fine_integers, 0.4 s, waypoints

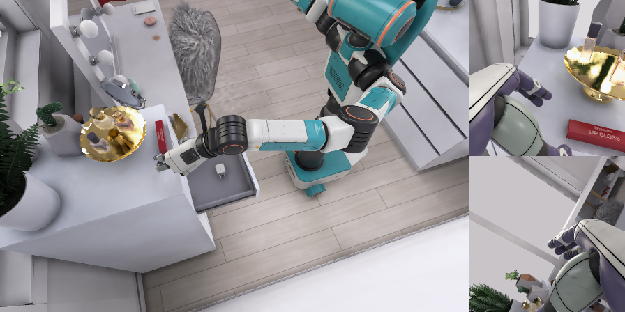R 461 -146 583, 77 62 13, 63 -77 -9, 93, tips 15 -10 122, 21 103 119, 4 105 123, -13 105 119, -28 101 98. L 784 243 377, 31 -61 -73, -89 -45 0, 64, tips 15 -8 122, 23 -87 123, 6 -87 123, -9 -31 78, -18 -33 70. Camera 705 625 1018, -12 -44 -89, -95 30 -2
46075,-14589,58293,-16913,-5133,-18728,9310,1482,-972,12204,2128,10338,11906,393,10506,12291,-1256,10536,11947,-2838,10149,9843,78435,24291,37712,22223,-13680,8810,6426,1540,-804,12213,2333,-8732,12313,602,-8728,12261,-853,-3123,7813,-1836,-3251,7022

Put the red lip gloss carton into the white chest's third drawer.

46055,-14591,58299,-16909,-5127,-18735,9310,1481,-970,12204,2128,10337,11907,393,10506,12291,-1256,10535,11947,-2838,10148,9843,79046,22391,37017,21910,-13785,9782,5704,1540,-1304,12213,2333,-8532,12313,602,-8228,12261,-865,-3141,7739,-1735,-3202,7059
